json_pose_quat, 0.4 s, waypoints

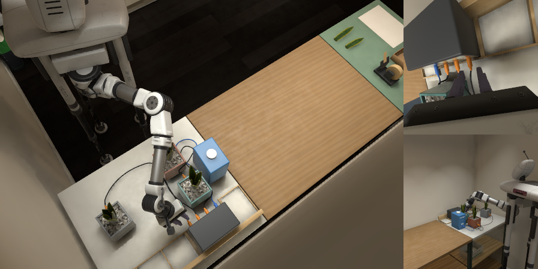R 872 213 87, 25 42 -88, 28 -89 -34, 27. Base. Camera 1114 162 1465, -39 16 -91, 31 95 4
{"arm": {"position": [0.872, 0.213, 0.087], "rotation": [0.197, -0.961, -0.117, -0.152], "gripper": 0.027}, "base": [0.000, 0.000, 0.000]}

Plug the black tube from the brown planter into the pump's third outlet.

{"arm": {"position": [0.798, 0.164, 0.129], "rotation": [0.122, -0.970, -0.132, -0.167], "gripper": 0.050}}
